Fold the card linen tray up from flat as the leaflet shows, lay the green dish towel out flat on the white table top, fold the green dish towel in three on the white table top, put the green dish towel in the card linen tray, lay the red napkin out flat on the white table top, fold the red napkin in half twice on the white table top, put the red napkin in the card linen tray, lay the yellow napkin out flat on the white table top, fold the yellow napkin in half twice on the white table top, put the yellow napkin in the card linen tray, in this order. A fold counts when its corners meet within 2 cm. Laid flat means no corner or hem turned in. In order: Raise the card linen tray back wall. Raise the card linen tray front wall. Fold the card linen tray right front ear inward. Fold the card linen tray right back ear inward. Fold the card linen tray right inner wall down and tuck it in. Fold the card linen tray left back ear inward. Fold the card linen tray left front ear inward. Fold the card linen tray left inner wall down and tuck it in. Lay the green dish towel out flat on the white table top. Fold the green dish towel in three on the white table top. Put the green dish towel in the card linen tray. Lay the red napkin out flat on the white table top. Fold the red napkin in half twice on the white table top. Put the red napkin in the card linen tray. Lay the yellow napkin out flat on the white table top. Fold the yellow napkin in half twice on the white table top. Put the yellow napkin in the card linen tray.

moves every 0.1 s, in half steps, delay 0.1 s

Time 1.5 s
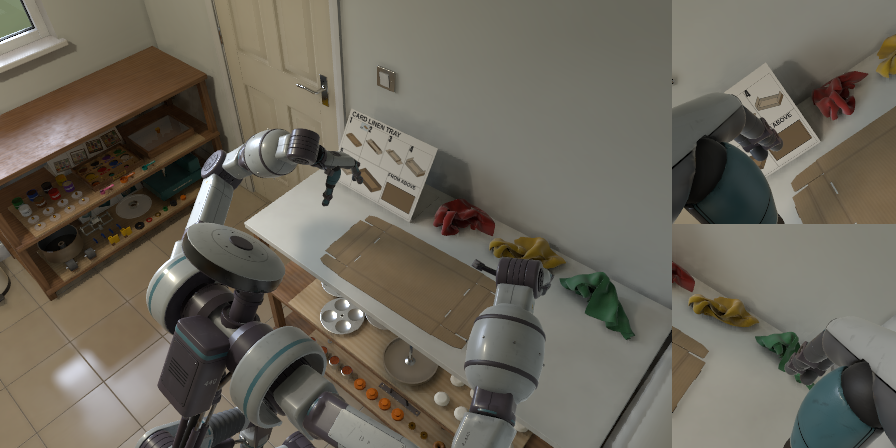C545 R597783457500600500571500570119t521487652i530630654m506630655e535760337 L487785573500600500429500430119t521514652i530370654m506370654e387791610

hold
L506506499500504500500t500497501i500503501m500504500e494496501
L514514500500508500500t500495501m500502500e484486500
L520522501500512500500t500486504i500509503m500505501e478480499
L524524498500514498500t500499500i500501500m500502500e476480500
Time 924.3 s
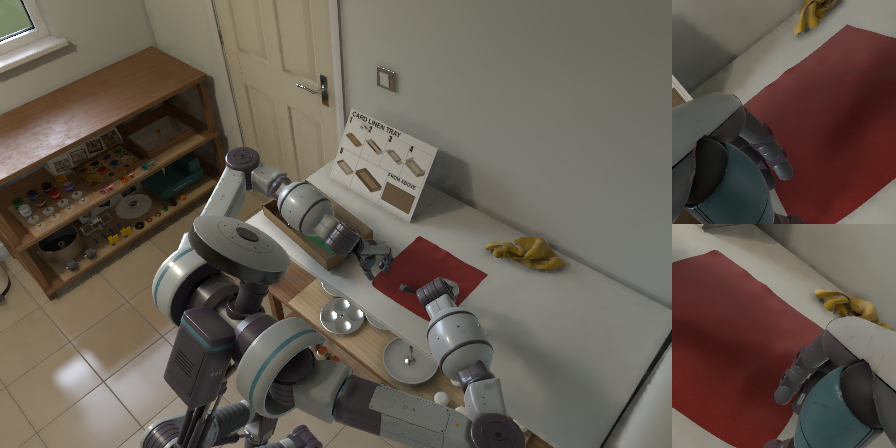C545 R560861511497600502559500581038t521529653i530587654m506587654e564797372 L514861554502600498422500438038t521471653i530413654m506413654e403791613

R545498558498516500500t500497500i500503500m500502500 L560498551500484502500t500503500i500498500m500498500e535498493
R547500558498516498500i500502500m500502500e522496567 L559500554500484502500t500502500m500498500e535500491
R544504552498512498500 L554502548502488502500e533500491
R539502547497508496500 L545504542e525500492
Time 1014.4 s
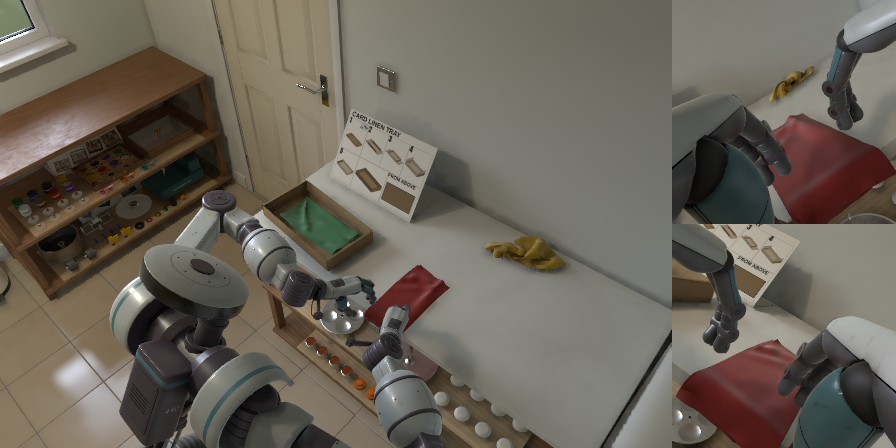C545 R521860493506592539545463581059t521518653i530597654m506597654e533812338 L498859515538592507420537453050t521477653i530407655m506407654e381818589

R494518501515502492500t500499500i500501500m500501500 L503522491508496485500t501501500i500499500m500499500
R494522501515502492500t501496500i500504500m500504500 L503524493508498487500t500504500i500496500m500496500
R494526503515500492500t501499500i500501500m500501500 L501528496510498486500t500501500i500499500m500499500
R496530503515500492500t500496500i500504500m500504500 L504530497510500484500t500504500i500496500m500496500e499532492
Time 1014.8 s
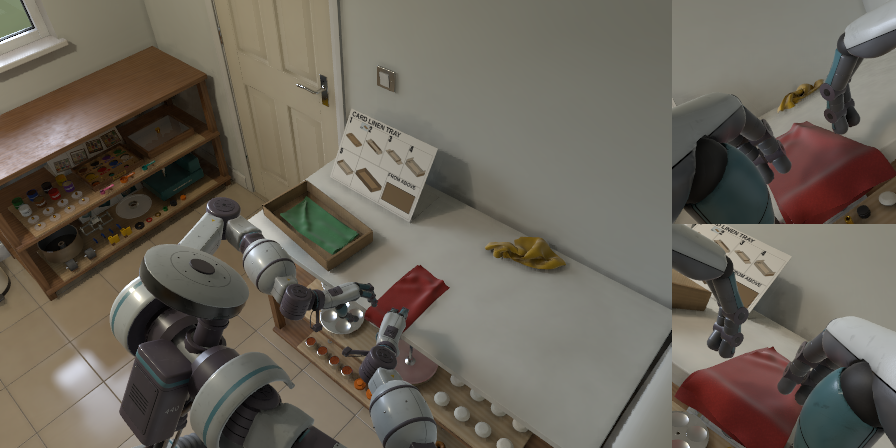C545 R520864493512587548544452576064t521516653i530600654m505600654e532815336 L499863514547587513425547453056t521480653i530404655m506404655e382824587

R500532502513500492500t500499500i500501500m500501500 L504534497508500487500t500501500i500499500m500499500
R501532504513500494500t500496500i500504500m500504500 L508532501508500487500t500505500i500496500m500496500
R501530508513500494500t500499500i500501500m500501500 L509530503508500489500t500502500i500499500m500499500
R504528514509500495500t500496500i500504500m500504500 L513526504507500491500t500505500i500496500m500496500
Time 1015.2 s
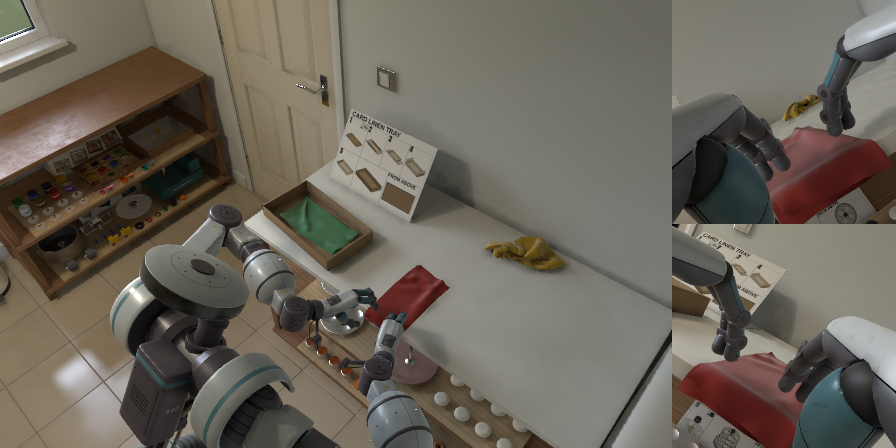C545 R520869494516581556541443571070t521513653i530603654m505603654e530821335 L500870514555581518431557456062t521483653i530401655m506400655e382831585

R507522519t500499500i500501500m500501500e505520517 L515524506503500493500t500501500i500499500m500499500e503514493
R512516523502500498500t500496500i500504500m500504500e507514521 L520518513t500504500i500496500m500496500e504502497
R516510524 L523512519t500506500i500494500m500494500
R515506522 L521506521t500506500i500494500m500494500
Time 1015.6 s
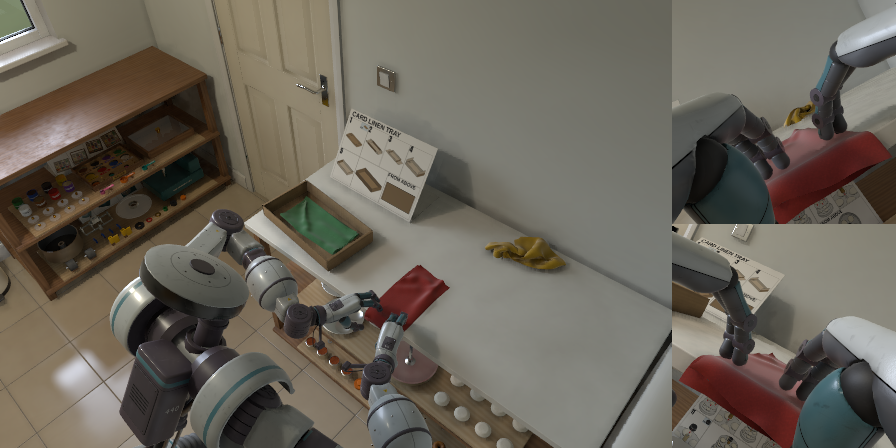C545 R522874498518578560539439569076t521510653i530606655m505606654e530825338 L503874516559578521434562458068t521486653i530398655m506398655e382834584

R515500520 L517502518
R508498513 L510500511
L505500503
hold
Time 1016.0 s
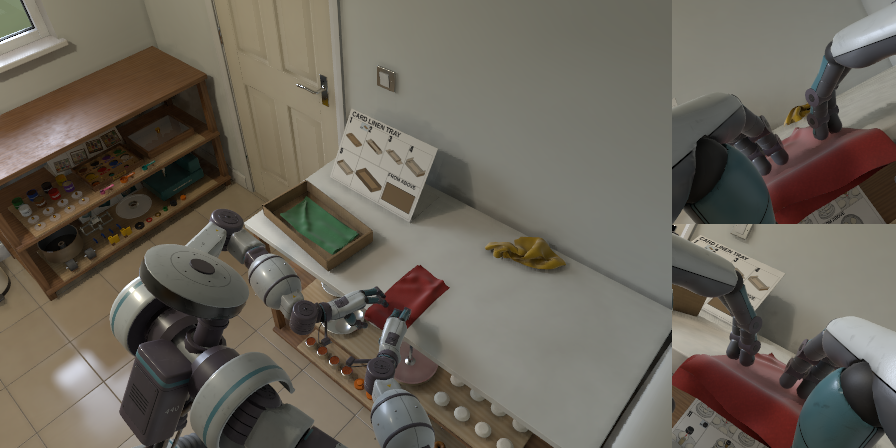C545 R524875502518578560539439569080t521508653i530608654m505609654e532827341 L507875519559578521433562458079t521492653i530392655m506392654e382834584

hold
R504498501t500502500i499498500m500498500 L500498502t500498500i500501500m500502500
R506498501t500505500i499495500m500495500 L502496502t500495500i500505500m500505500
R506496499t500506500i500495500 L500496500
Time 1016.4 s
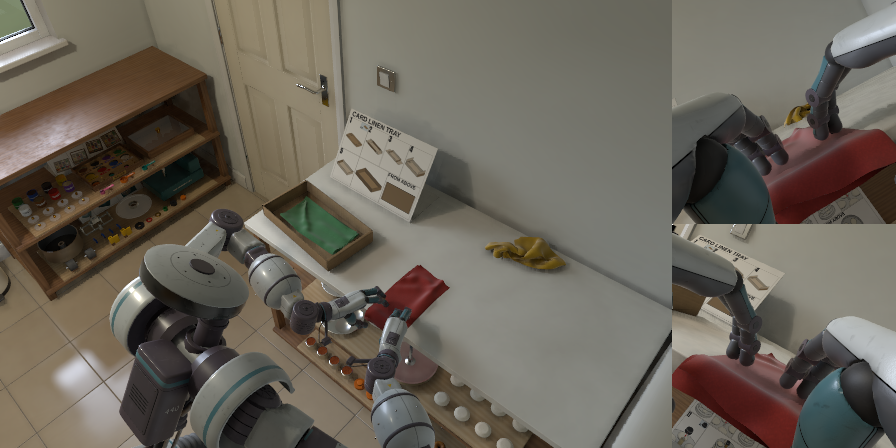C545 R525874502519578560539438569078t521509653i530608654m505608654e532827341 L507875519559578521433562458078t521491653i530392655m506393655e382834584

R501496496t500506500i500494500m500494500 L498496498t500494500i500506500m500506500
R497494494t500504500i500495500m500495500 L495494497i500505500m500505500
R495494493t500505500i500494500m500494500 L493494495t500495500i500506500m500506500e504492501
R497494492t500507500i500495500m500495500 L493494495t500493500i500505500m500505500
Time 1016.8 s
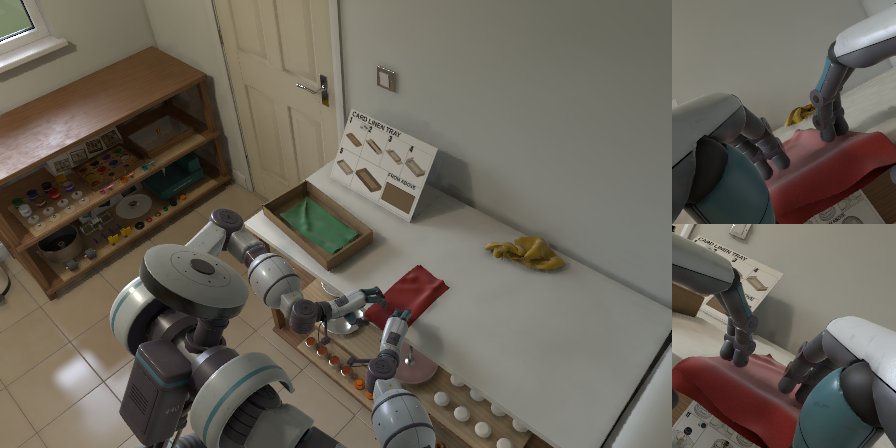C545 R525873501518578560539438569065t521515653i530600655m505601654e531827340 L507874519559578521433562458065t521485653i530400655m506400655e382834584

R497496492t500510500i500494500m500494500 L495494497t500491500i500506500m500506500
R497494492t500510500i500492500m500492500 L495494497t500490500i500508500m500508500
R495494493t500510500i500490500 L493494495t500490500i500506500m500506500
R495494493t500509500i500489500m500493500 L491494495t500491500i500507500m500507500
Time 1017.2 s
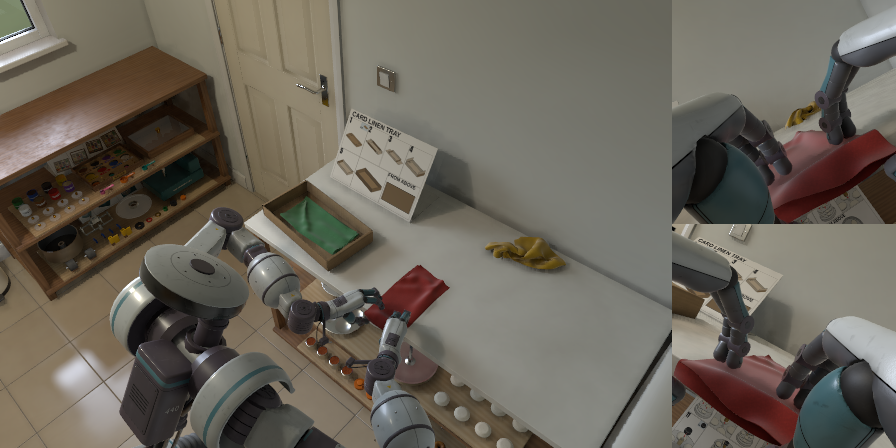C545 R524872500519578560539438568046t521526653i530592655m505592655e531825339 L506873518559578521433562458047t521475653i530408655m506408655e382833585

R495494493t500503500i500495500m500494500 L493494495t500497500i500506500m500506500
R495494493t500503500i500495500m500492500 L493494495t500497500i500508500m500508500
R495494495t500504500i500494500 L493494495t500495500i500506500
R495494495t500508500m500493500 L493494495t500492500i500507500m500507500
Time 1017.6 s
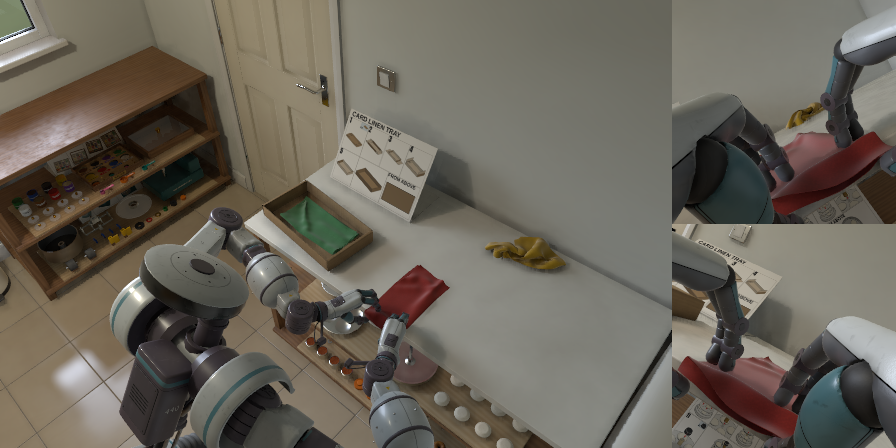C545 R523871498519578560539438568032t522531653i530583655m505584655e531824337 L504871517559578521433562458032t521469654i530416655m506416655e382833585

R497494492t500506500i500495500m500495500 L493496497t500495500i500506500m500505500
Rt500504500i500495500m500495500 L495498497t500495500i500506500m500505500
Rt500504500m500495500 Lt500499500i500501500m500501500
Rt500506498i500496499m500498499 Lt500493498i500504499m500502499
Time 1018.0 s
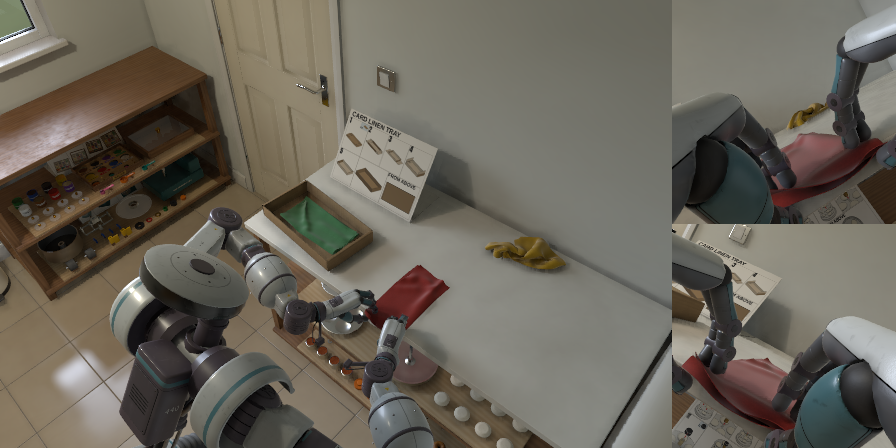C545 R523870497519578560539438568018t522538653i530576655m505577655e530823336 L503870516559578521433562458018t521462654i530424655m506423655e381833585

R500500500t500501500i500499500m500499500 Lt501487496i500508497m500505498
Rt500501500i500499500m500499500 Lt501483495i499511497m500506498
Rt500506499i500495499m500497500 Lt501488496
Rt499500500i501500500m500499500
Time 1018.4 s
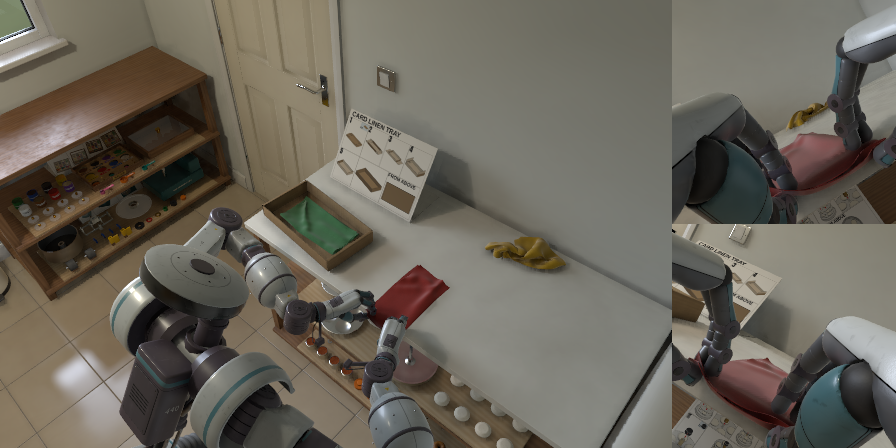C545 R523870497518578560539438569013t522541653i530574655m506575654e530823336 L503870516559578521433562458001t522450650i530431653m506427653e381833585

Rt500499500i500501500 L500500500m500502500
Lt501496499
Lt501498500i500503499
Lt501500501i500502500m500501500
Lt500501501
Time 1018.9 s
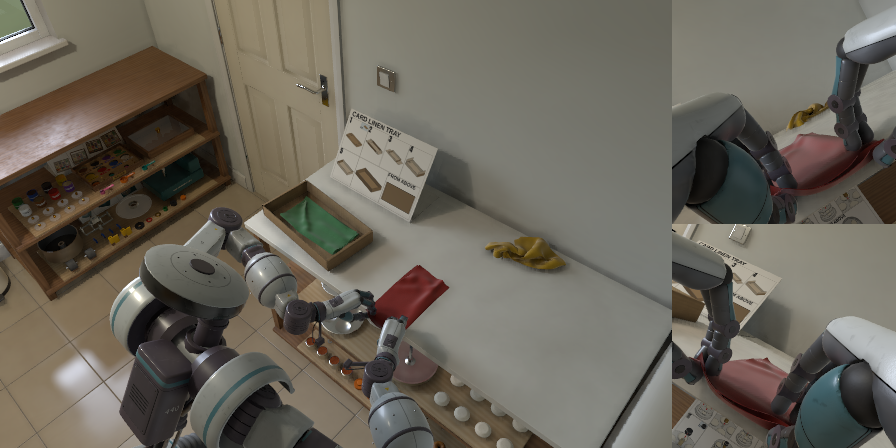C545 R523870497519578560539438569012t522542653i530574654m505574654e530823336 L503870516559578521433562458000t522450650i529430653m506428653e381833585

Lt500502501i501500500m500500501
Lt500502501
Lt500502501i500499501
Lt500503501
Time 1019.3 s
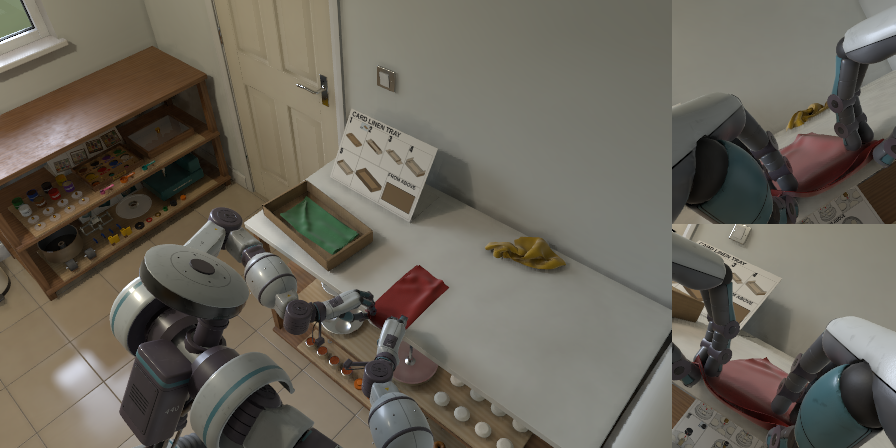C545 R523870497519578560539438569012t522541653i530574654m505574654e530823336 L503870516559578521433562458004t522453652i530430654m506428654e381833585

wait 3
R498500498t500501500i500499500m500498500 L498500498t500499500
R497500496t500504500i500496500m500495500 L495500497t500495499i500503499m500502500
R497498494 L493498495t501489497i500507498m500504499
R497498494t500504500i500496500m500495500 Lt501486496i500509497m501505498
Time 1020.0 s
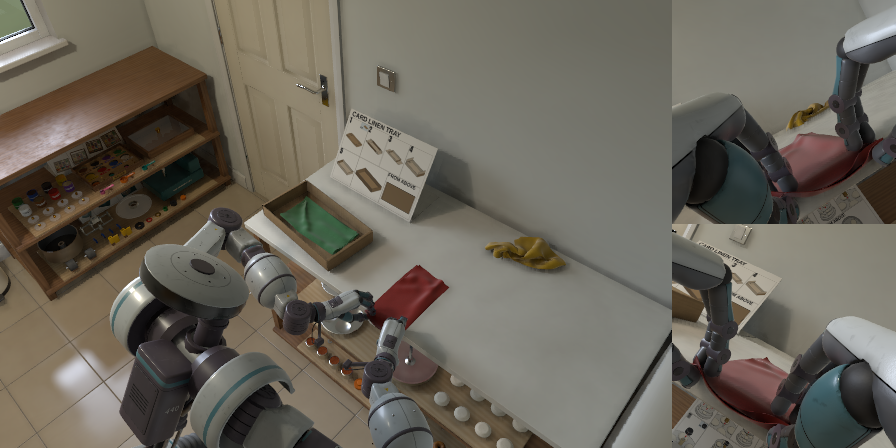C545 R522870497518578560539439569008t522543653i530572654m505571655e530823336 L502870516559578521433562458002t522452652i529431654m506429654e381833585

Rt500503500i500496500m500495500 L498498498t501488496i500509497m501505498
R500500500t500503500i500496500m500495500 Lt501488496
Rt499503500i500495500m500495500
Rt499504500i500495500m500499500 Lt501488496m500504499
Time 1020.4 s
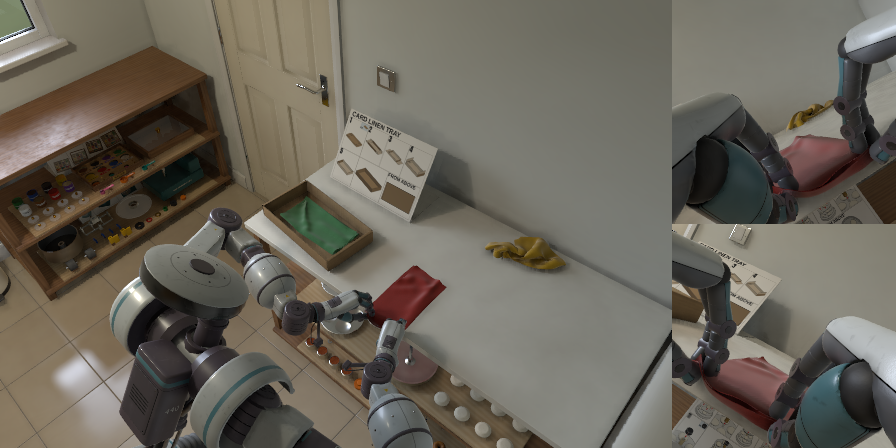C545 R522870496519578560539438568000t522547653i530568655m505566655e530822335 L502870516559578521433562458000t522450652i530432654m506431654e381833585

Rt500504500i500494500 Li499510497
Rt500505500i500494499 Lm500504498
Rt500506500 Lt501487495m500504498
Rt500507499 Li500510496
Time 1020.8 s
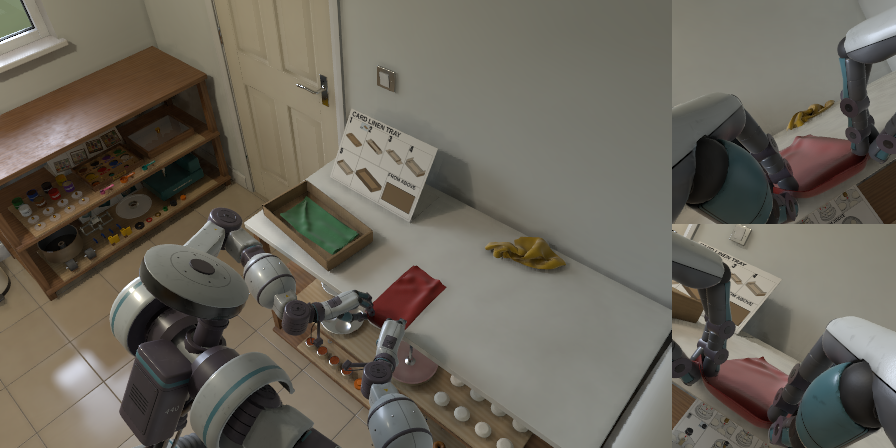C545 R522870496519578560539438568000t521548654i530565655m505566655e530822335 L502870516559578521433562458000t522451652i529432654m506432654e381833585

Rt501508498i500494498m501496499 Lm500504498
Rt501508497i500493497
Ri500493498
R498500500t501503498i499497499m500500499
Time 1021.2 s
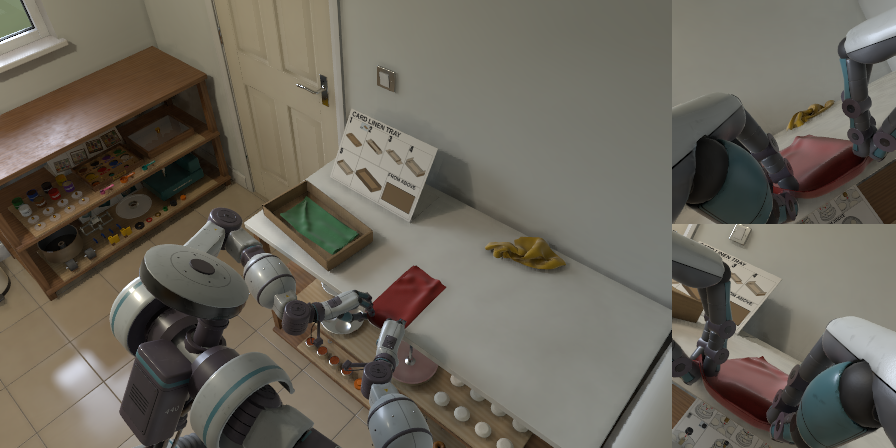C545 R522870496519578560539438569000t521552654i530562655m506563654e530822335 L502870516559578521433562458000t522450652i530432654m506432654e381833585

R498498498t501502499i499500499
R498498498t501496500i500508501m500505500
R498498500t501500500i500506501m500502501
R496500503t501497500i500508501m500504501
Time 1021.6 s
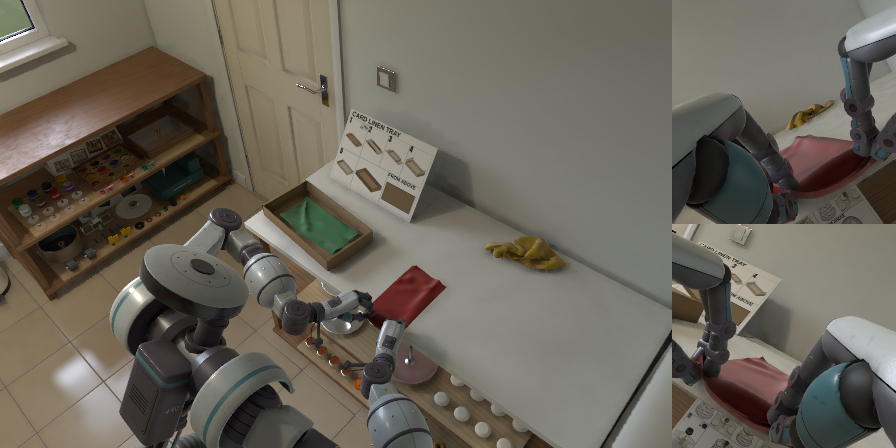C545 R522870496519578560539438569000t520549653i530563655m506566654e530822335 L502870516559578521433562458000t522450652i530432654m506432654e381833585

Rt501500500i500504500m500501500
R498504502t501497500i500507500m500504500
R498504502t501501500i500504500m499500500
R499506504t500498500i500506499m500503500
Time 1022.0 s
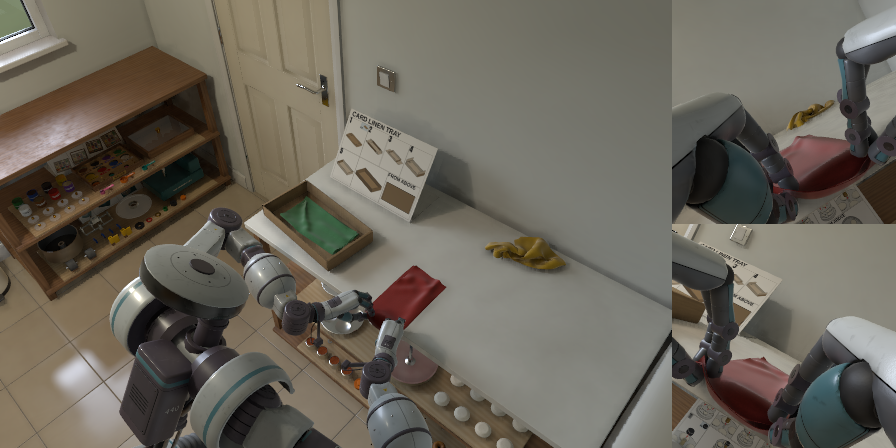C545 R521870496518578560539438569000t521547653i529566655m506569654e530823336 L502870516559578521433562458000t522450652i530432654m506432654e381833585

R501508504t500499500i500502500m499500500
R501510506t500496500i500505500m500504500
R501512506t500499500i500501500m500502501
R503516510t500496500i500504500m501506501
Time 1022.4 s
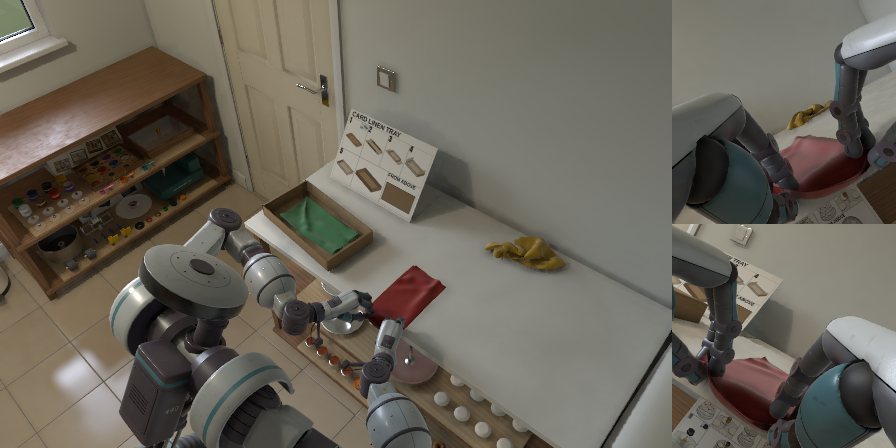C545 R521871497519578560539438568005t521545653i529571655m505570654e530824336 L502870515559578521433562458000t522450652i530432654m506432654e381833585

R506516511t500499500i500501500m500503501
R508518515t500496500i500504500m500507502
R511518519t500499500i500501500m500503502
R518520526t500495500i500505500m500508503e510512523
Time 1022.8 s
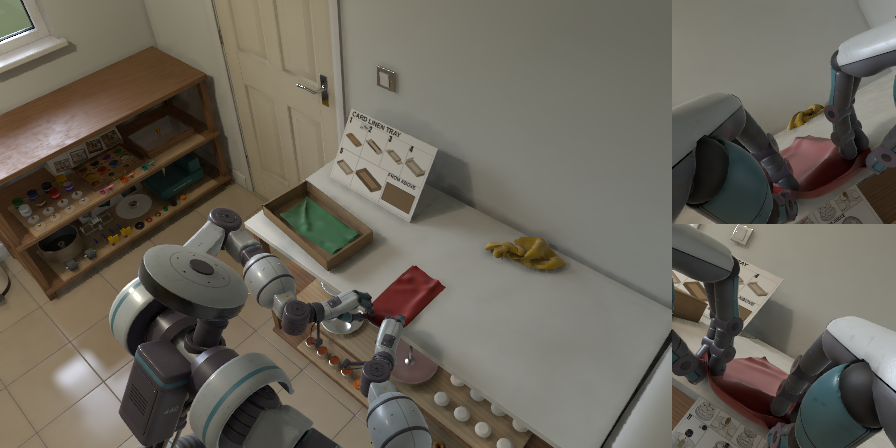C545 R522871499520578560538438568011t521542654i529574655m506573652e530826338 L502870515559578521434562458000t522450652i530432654m506432654e381833585

R525522531t500493499i500507500m500513503e512514526
R522522527t500489499i500510500m500520505e510514523 L503504504e502494502
R515522518t500486499i500511500m500525507
Rt500484499i500511500m499528505
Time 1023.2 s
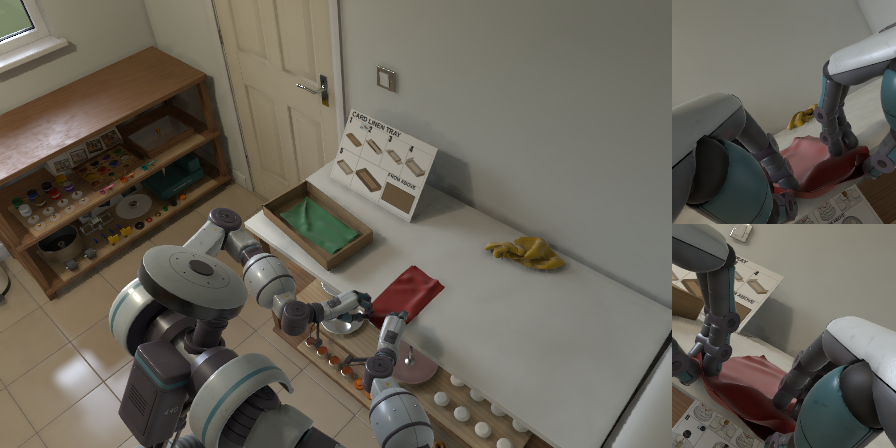C545 R524872502519578560539438568029t521532653i530582655m507580652e532827341 L501870515559578521434562458000t522450652i530432654m506432653e381833585

Rt500487500i500511500m499521501
R502502500500500502500i500512499m499512499
Rt500493501i500513500m500502499
Rt500493501i500511500m500501500
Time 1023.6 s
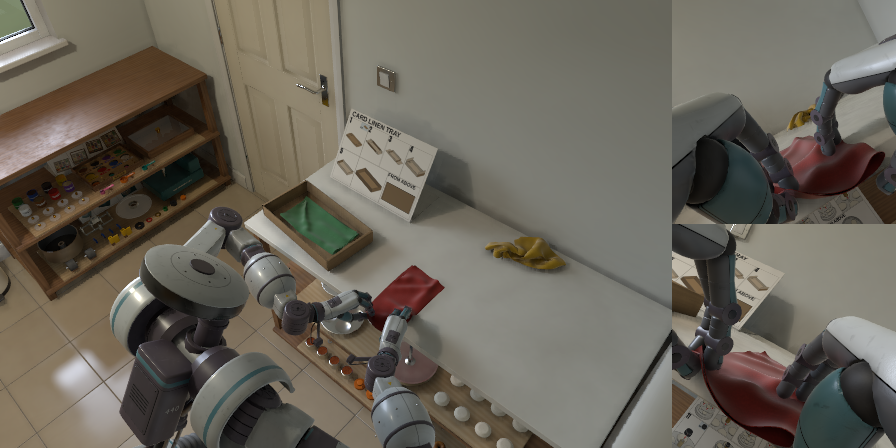C545 R525874503518578560539438568064t521517653i530597654m506606655e532828342 L502870516559578521434562458000t522450652i530432654m506432653e381832585

hold
Rt500497500m500501500
hold
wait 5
R498496500t500502500i500498500m500498500
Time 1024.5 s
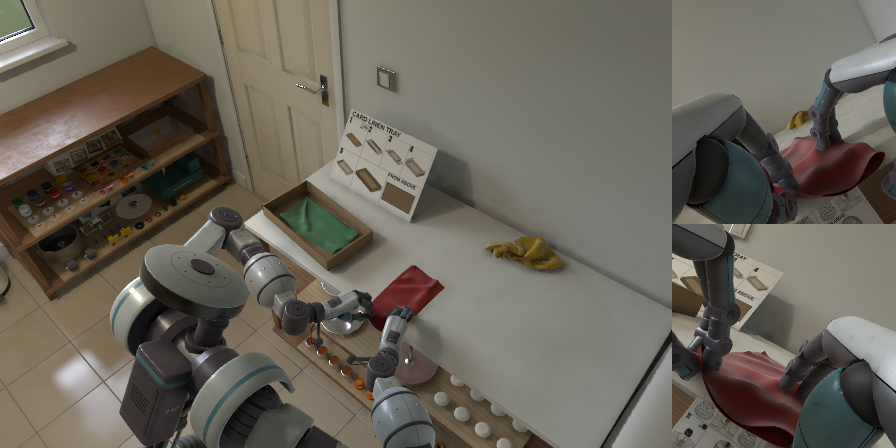C545 R525874503518578560539438568074t521511653i530605655m506606655e532828342 L502870516559578521433562458000t522450652i530432654m506432653e381832585

R498492502t500505500i500495500m500495500
R498490502m500495500
R500492500t500504500i500495500m500495500
R500492498t500504500i500495500m500495500
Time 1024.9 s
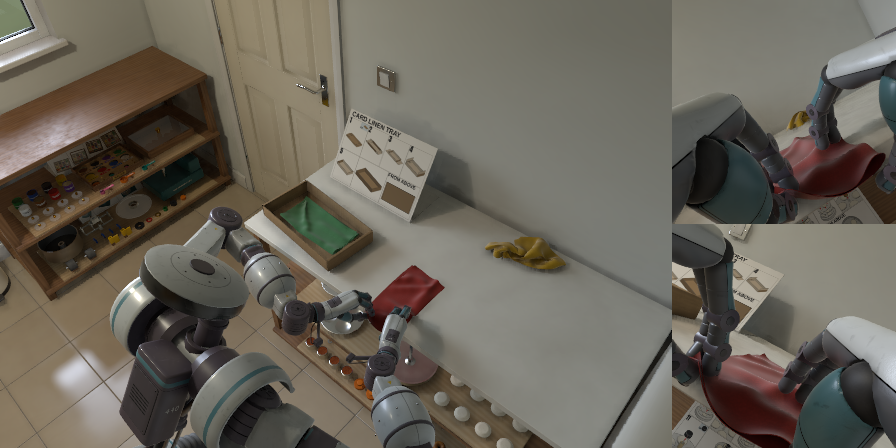C545 R525873504518578560539439568066t521515653i530601655m506601655e532828342 L502870516559578521433562458000t522450652i530432654m506432653e381832585

R500492498i500495500m500495500
R497494496t500504500i500495500m500495500
R497496496t500504500i500495500m500495500
R497496496t500504500i500495500m500495500
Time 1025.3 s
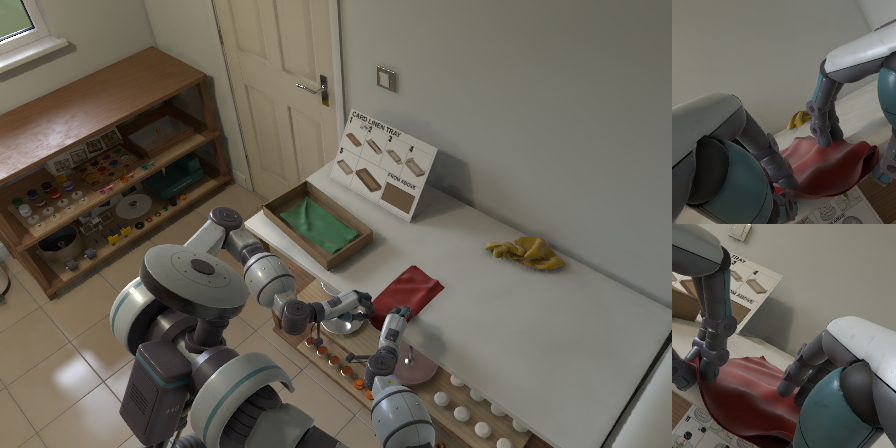C545 R524871503518578560539438568056t521519653i530595655m506595655e532827342 L502870516559578521433562458000t522450652i530432654m506432653e381832585

R497494496t500505500i500495500m500494500
R497494496t500504500i500495500m500495500
R497494496t500505500i500495500m500494500
R497494496t500504500i500495500m500494500
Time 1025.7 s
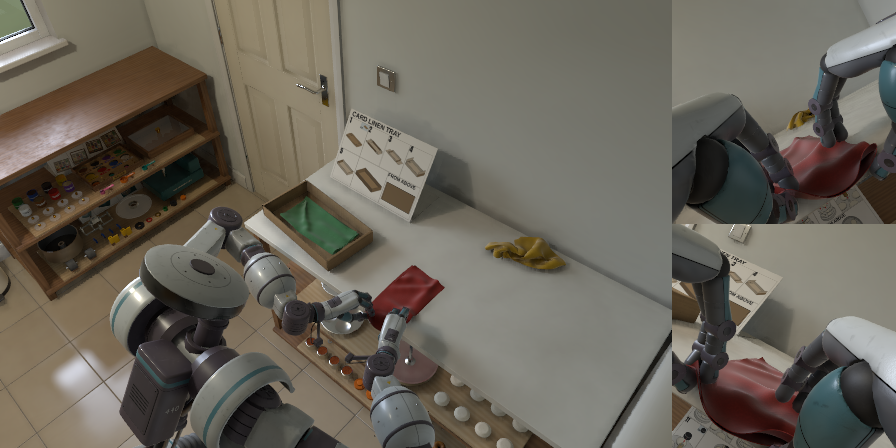C545 R524870502518578560539438568044t522524653i529589655m506589655e532826341 L502870516559578521433562458000t522450652i530432654m506432653e381832585

R497494494t500506500i500495500m500494500
R497494494i500495500m500495500
R497496496t500506500i500495500m500495500
R497496496t500505500i500495500m500495500
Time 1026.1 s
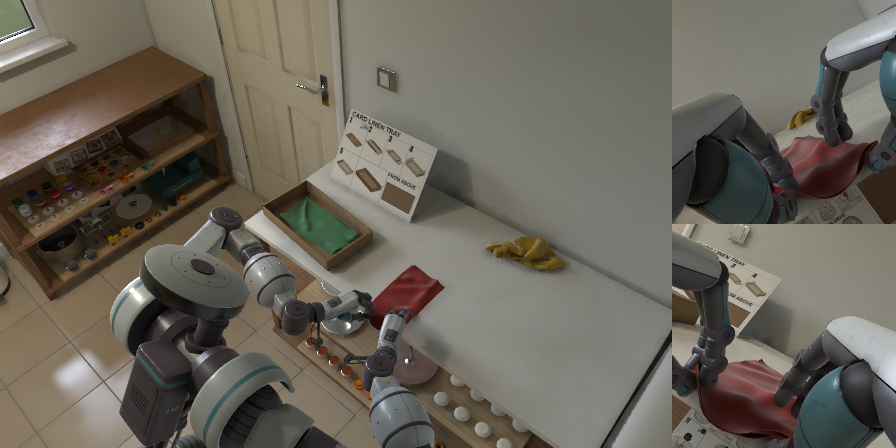C545 R523869501518578560539438568032t522530653i529582655m506582655e532825340 L502870516559578521433562458000t522450652i530432654m506432653e381832585

R497498496t500506500i500495500m500495500
R497500494t500505500i500495500m500495500
R497500494t500506500i500494500m500495500
R497500494t500505500i500494500m500495500
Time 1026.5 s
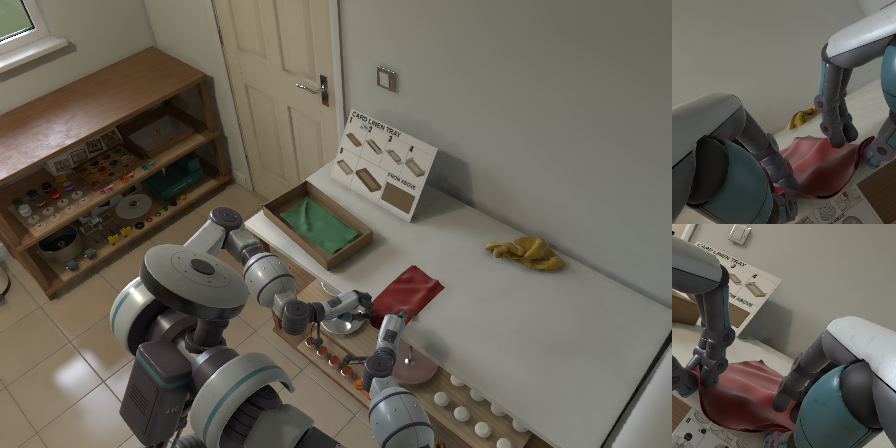C545 R523869500518578560539438568019t522536654i529576655m506575655e532825339 L502870516559578521433562458000t522450652i530432654m506432653e381832585

R497498494t499505500i500494500m500495500
R497500494t499505500i500494500m500494500
R497500496t500506500i500494500m500494500
R498500498t500506500i500494500m500494500
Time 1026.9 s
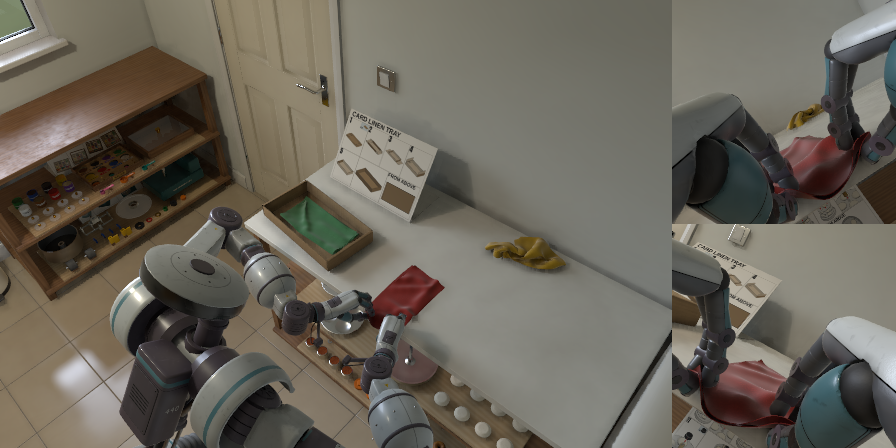C545 R522868499518578560539438568006t521542654i529569655m506569655e531824338 L502870516559578521433562458000t522450652i530432654m506432653e381832585

Rt500506499i500493499m500494499
Rt500506500i500494499m500494500
Rt500507500
Rt501507498i500495498m500497498
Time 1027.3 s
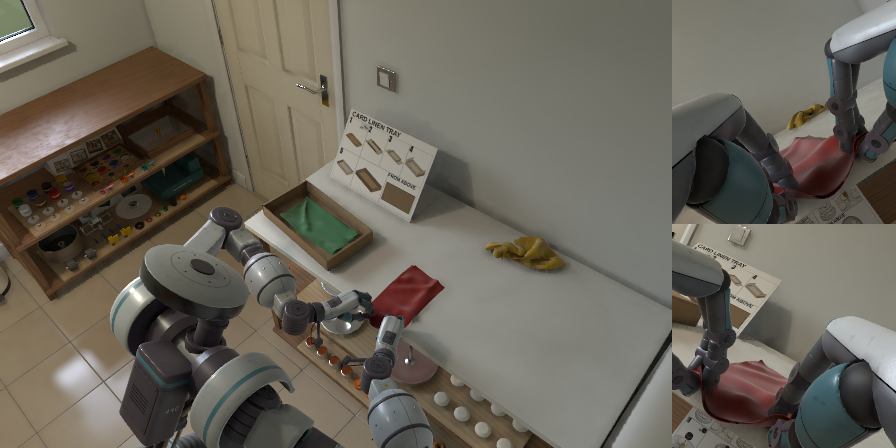C545 R522868499518578560539438568000t521545654i530565656m506563656e531824338 L502870516559578521433562458000t522450652i530432654m506432653e381832585

R500502500t501515495i500489496m501494497
Rt502521493i499485495m501492496
Rt502522492i499485494
Ri499485494
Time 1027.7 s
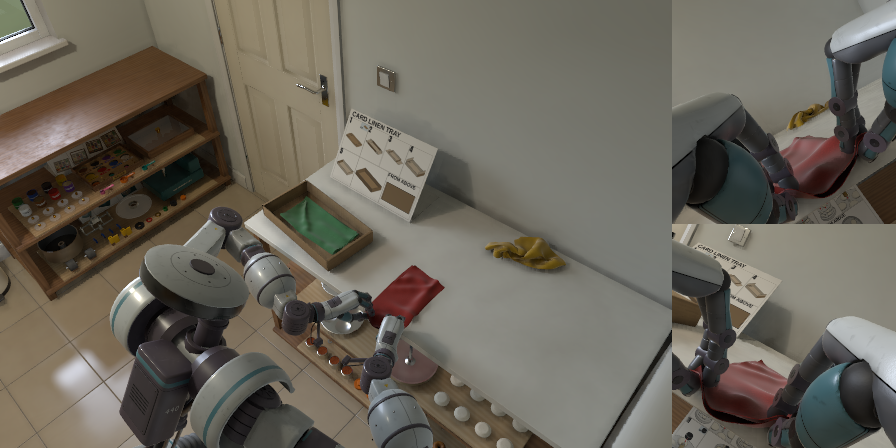C545 R522868499518578560539438568000t521546654i530563655m506562655e531824338 L502870516559578521433562458000t522450652i530432654m506432653e381832585

hold
Rt502522493
hold
hold
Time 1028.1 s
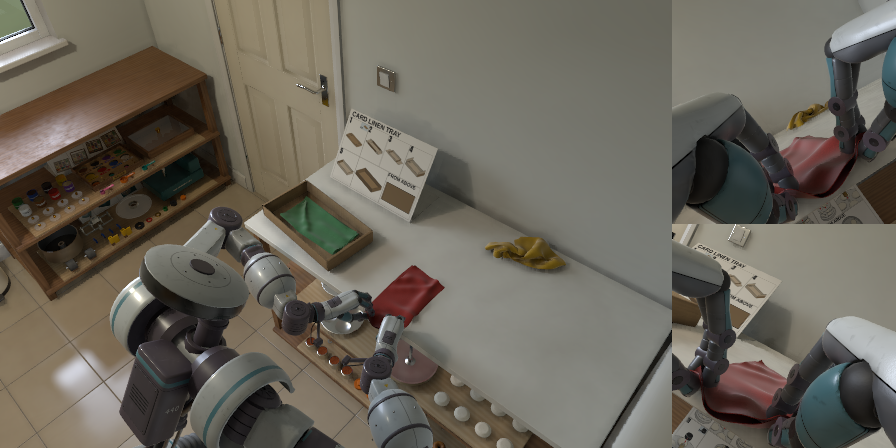C545 R522868499518578560539438568000t521547654i531563655m506562656e531824338 L502870516559578521433562458000t522450652i530432654m506432653e381832585

R504496497496500503500 L503492506498500502500
R508490497494500503500 L504482512497500507500
R510484498492500503500 L504474514495500507500
R510482500492500503500 L506474511495500507500
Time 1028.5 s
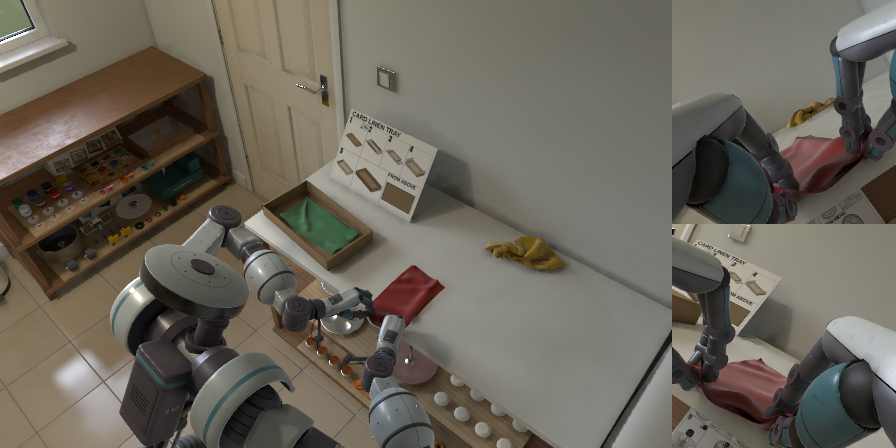C545 R523867498517580558540441570000t521547654i531563655m506562656e531822338 L502868517557580520432559457000t522450652i530432654m506433653e381831586

R511480504493500505500 L508474513495500507500e501468508
R511480508493500507500 L510476515493500509500e501464508
R514476512491500507500 L513474516493500509500e499464508
R517472516491498505500 L513476516493502509500e499468508
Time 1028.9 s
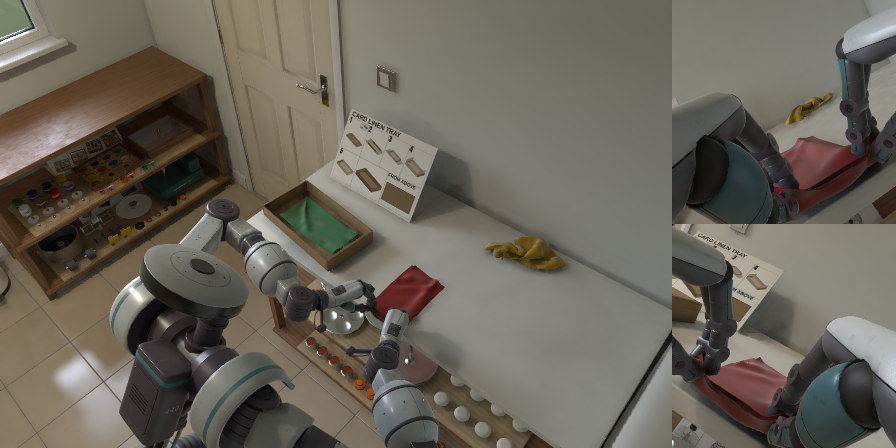C545 R524863500514583554542446573000t521547654i531564655m506562656e533819339 L504863519553583516429554455000t522450652i530432654m506433653e381825587

R517470518491498505500 L513474516493502509500e499466508
R517470518489498508500 L513472518491500509500e499464508
R519468517489500508500 L517468520491500509500
R519470519489500508500 L517470520492500511500
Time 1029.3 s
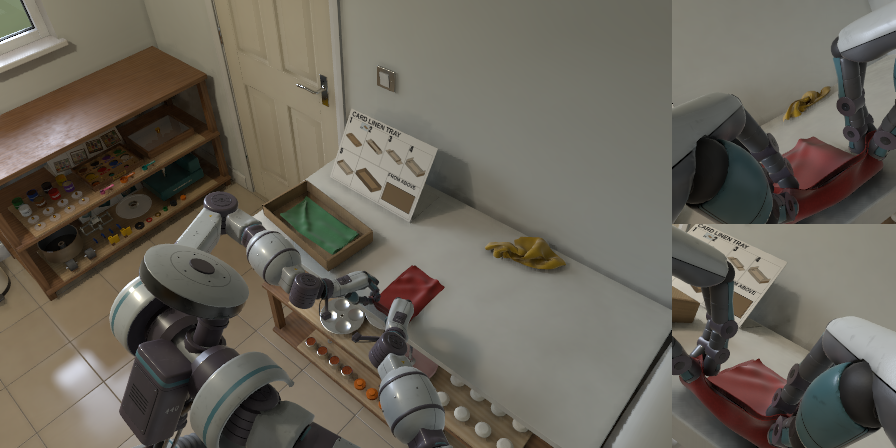C545 R527857503509587548544454577000t521547654i531564655m506562656e535816343 L507858522547587511425547453000t522450652i530432654m506433653e382818588

R521470521487500508500 L519468521492500511500
R521472521487500508500 L519468521490502512500
R524472523487500508500 L520470525490502512500e503458506
R524470523487500508500e520478535 L522470527490500514500
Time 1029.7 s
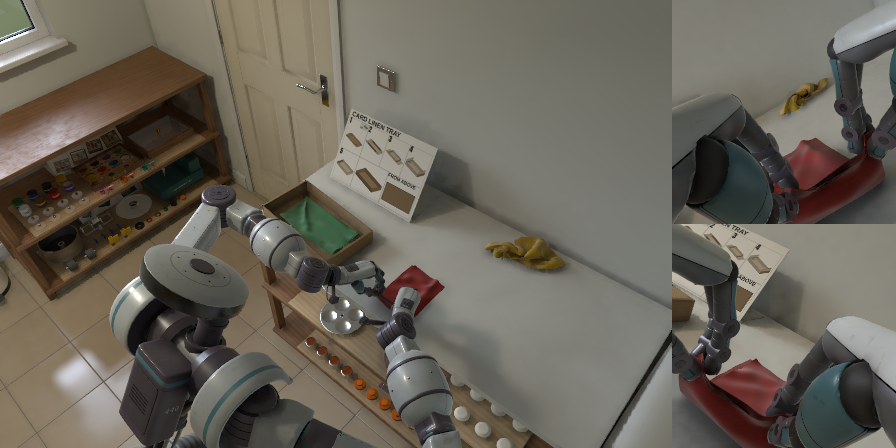C545 R531852507504591540547463580000t521547654i531564655m506562656e539813349 L510852526540591505421537451000t522450652i530432654m506433653e382811589

R526470526487498510500 L525470529490500514500
R529468528487500510500 L529468528490500514500
R529476528485500510500 L527476530490500514500
R531478530485500508500 L527476532490500512500
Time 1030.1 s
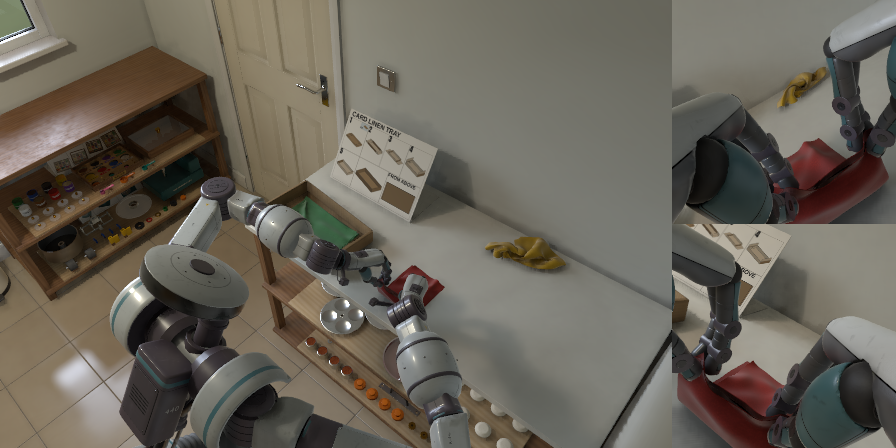C545 R536846512497595532549474583000t521547654i531564655m506562656e543810357 L515846531531595498418526448000t522450652i530432654m506433653e384803590

R529486530487500508500 L527484532490500512500
R529490530487500508500 L529490532490500512500e514478498
R531498528487500510500e513490547 L529498532490500512500e514482496
R531500530489502510500e511488547 L529500532489500510500e514488496
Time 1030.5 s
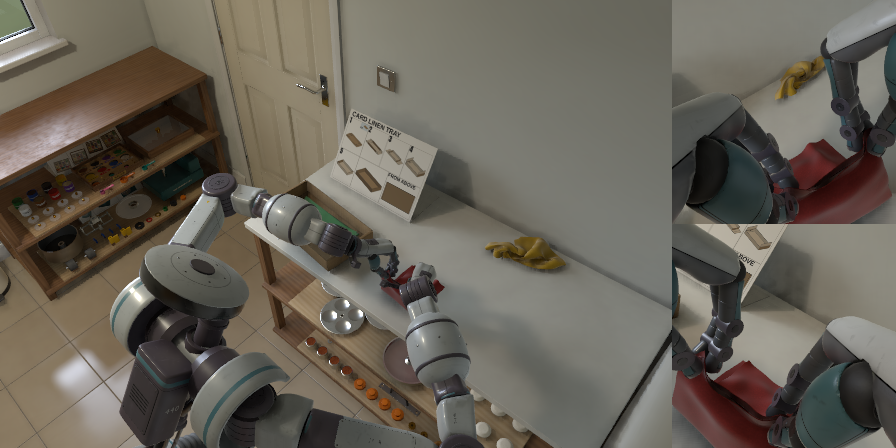C545 R541844518490597522550485586000t521547654i531564655m506562656e546808367 L521843536523597491416515447000t522450652i530432654m506433653e387799590

R531502528489502510500 L527502532489498510500
R529504528489502508500 L525504531491498509500
R526506526491502507500 L524506527491498509500
R526508522491502507500 L524506527491498507500
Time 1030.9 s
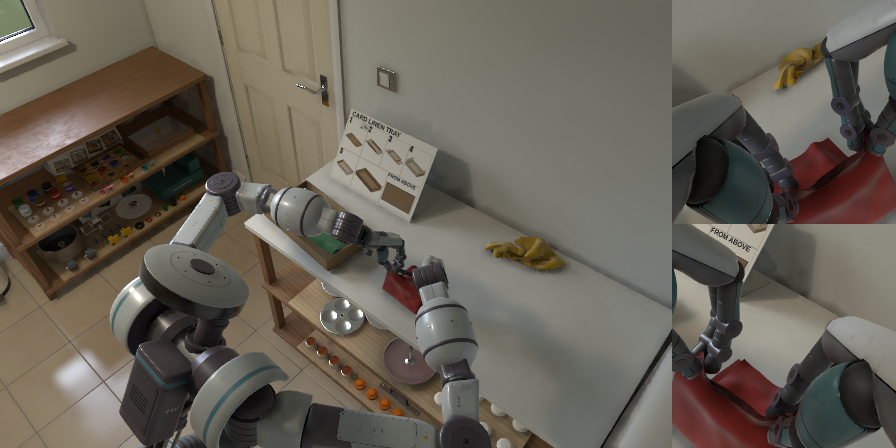C545 R547844523483597515551495586000t521547654i531564655m506562656e548806376 L526844542516597484416504446000t522450652i530432654m506433653e391797589

R521508521493502507500 L522510525493498507500
R519510521493500505500 L518514524495498507500
R519516519495500505500 L515518522495498505500
R519518517495502505500 L515520520495500505500e510504497
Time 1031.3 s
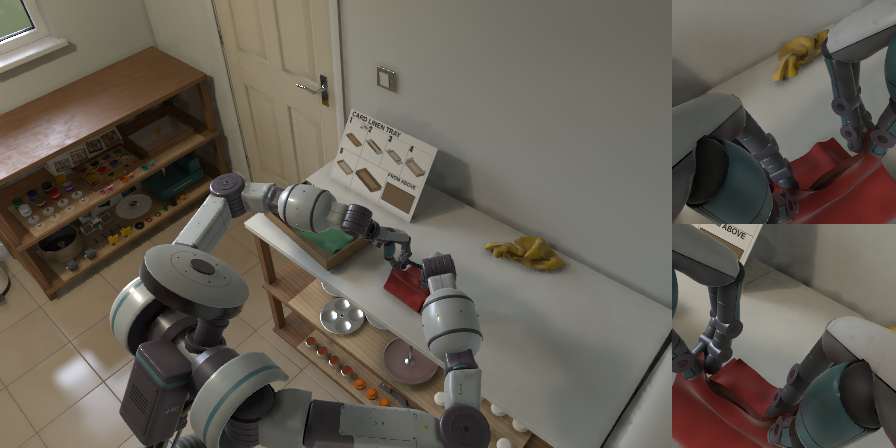C545 R551846527478597510552503586000t521547654i531564655m506562656e549807384 L530846546511597479417497445000t522450652i530432654m506433653e394798587

R519520515495502505500 L515522520495500505500e512504496
R517520516495502505500 L517522518495498505500e514506496
R516522514495502505500 L515524518495498505500e512512496
R516522514497502505500 L511522519495498505500e510510497
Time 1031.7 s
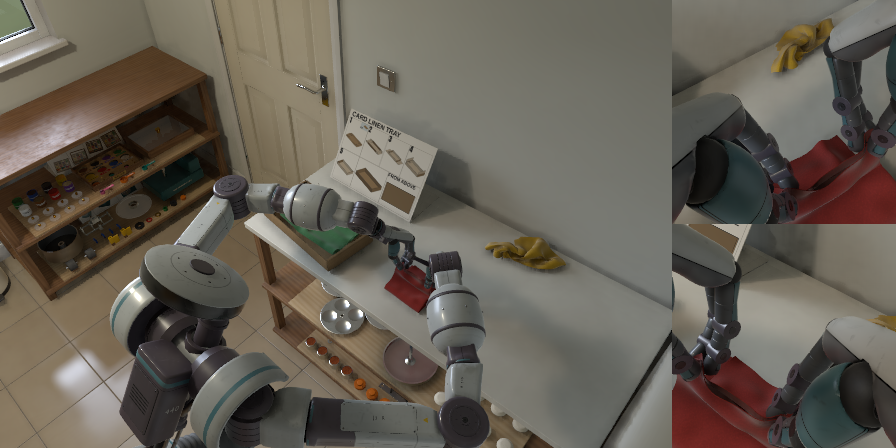C545 R554850531474596507553508585000t521547654i531564655m506562656e550808389 L534850550508596475417492444000t522450652i530432654m506433653e397799587

R509514509498500502500 L506514513
hold
hold
hold
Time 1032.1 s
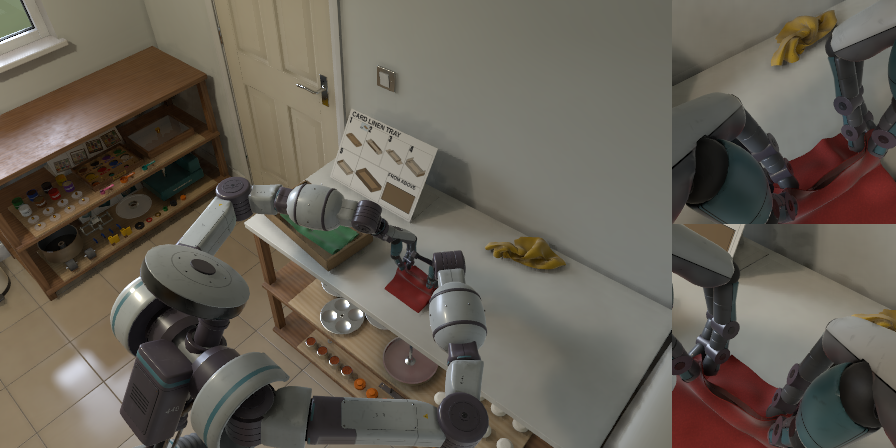C545 R556853532472596505553510584000t521547654i531564655m506562656e550809392 L535853551506596472418489444000t522450652i530432654m506433653e398801586

L499502504
hold
hold
hold
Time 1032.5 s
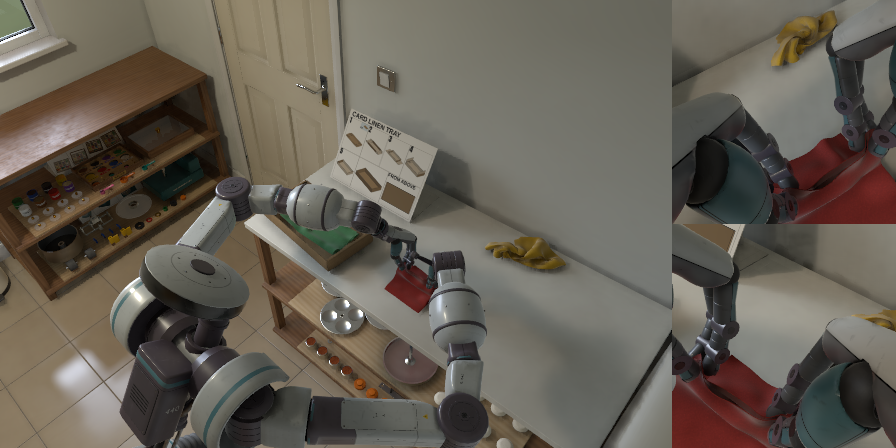C545 R556853532473596505553510584000t521547654i531564655m506562656e550809392 L535853551506596473418489444000t522450652i530432654m506433653e398801586

hold
R503506504498500500500 L503504508500500502500
R505510507496502503500 L508510513498500502500
R508514511495502505500e501496518 L511514517496498503500
R510516513495502505500 L513518516495498505500
R512516514495502505500 L513518516495498505500
